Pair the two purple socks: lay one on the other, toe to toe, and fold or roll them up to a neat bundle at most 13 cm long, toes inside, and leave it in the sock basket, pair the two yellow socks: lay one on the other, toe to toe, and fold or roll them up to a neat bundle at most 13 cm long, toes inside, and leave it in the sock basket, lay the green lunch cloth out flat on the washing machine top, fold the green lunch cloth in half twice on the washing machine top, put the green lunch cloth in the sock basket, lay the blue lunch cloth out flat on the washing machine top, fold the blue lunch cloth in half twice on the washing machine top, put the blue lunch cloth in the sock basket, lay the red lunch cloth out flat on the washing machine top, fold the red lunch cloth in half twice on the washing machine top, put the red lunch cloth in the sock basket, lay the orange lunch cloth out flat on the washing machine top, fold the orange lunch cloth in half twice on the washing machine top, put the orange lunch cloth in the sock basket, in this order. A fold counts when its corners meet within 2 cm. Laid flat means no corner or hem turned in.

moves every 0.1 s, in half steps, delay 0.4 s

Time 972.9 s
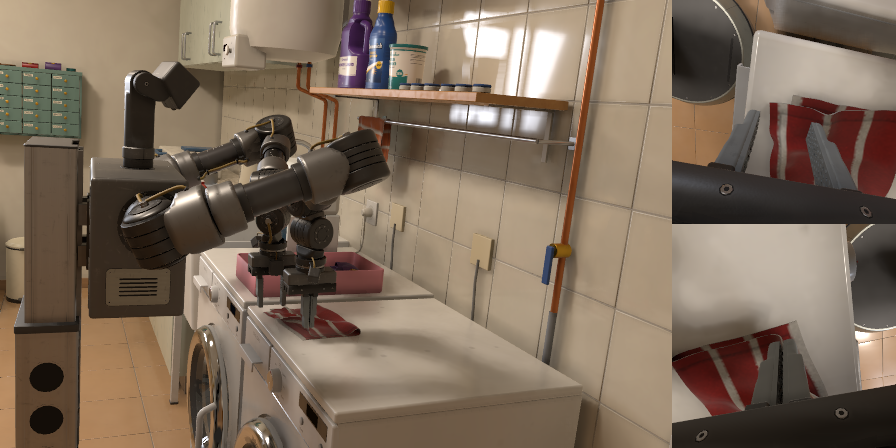C511 R495625603504600502406504465002e512526552 L471626639504600501594495534046e463526691

L500514500
L500510500500500500495
L502504500
L504502502502500500490
L506500502502500498500
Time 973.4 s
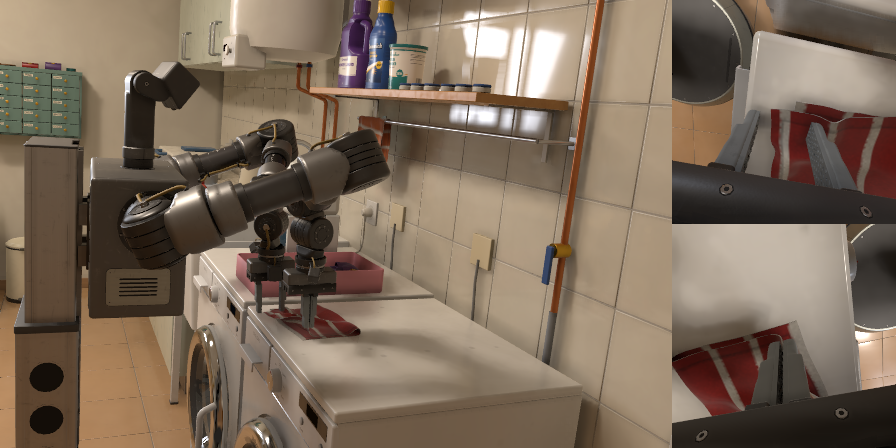C511 R495625603504600502406504465002e512526552 L471630639505600501594495534046e465530690

L506500502502500498492
L506500502500500498500
L506500502500500498496
L506500504500500496500
L506500504502500496495
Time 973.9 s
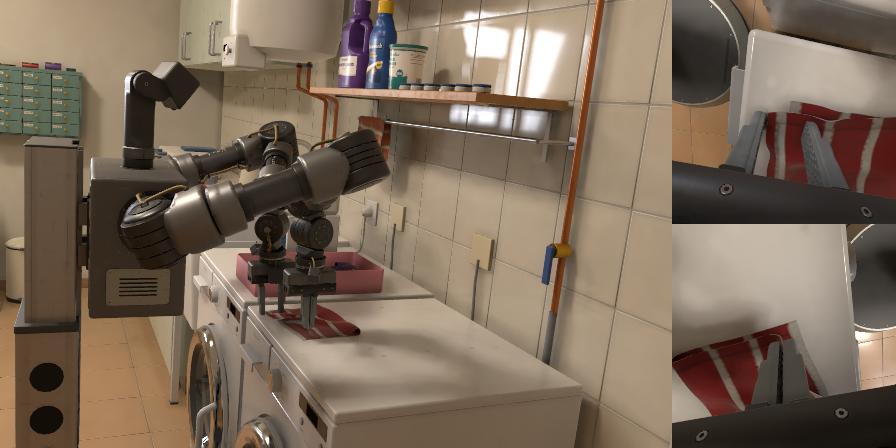C511 R495625603504600502406504465002e512526552 L472631639506600503594494534029e465530690

L506500502502500496500
L504500500502500496500
L502500500
hold
hold
